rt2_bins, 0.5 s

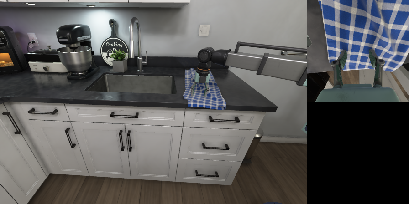R 431 577 936, 2 0 -100, -12 -99 0, 62. Base. Camera -341 804 1314, 87 5 -50, 6 -100 1

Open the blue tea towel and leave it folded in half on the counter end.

0 126 182 134 132 128 82 129 128 128 128
